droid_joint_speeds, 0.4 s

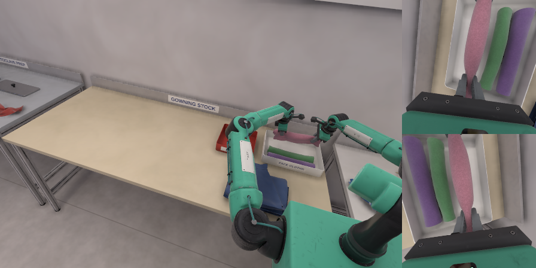R joints 106 10 -117 51 -64 60 -56, 836 -52 141, 32 21 -92, 94 1 33, 13. L joints 104 19 -109 57 -73 63 -56, 833 126 142, 33 -20 -92, -94 -1 -33, 12. Torso joints 533. Base. Camera -300 334 901, 76 20 -62, 31 -95 7

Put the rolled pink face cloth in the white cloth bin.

[-0.18, -0.15, 0.05, -0.41, 0.02, 0.01, -0.23, 0.93, -0.14, -0.15, 0.03, -0.36, 0.01, -0.03, -0.20, 0.92, 0.000, 0.000, 0.000, 0.000]
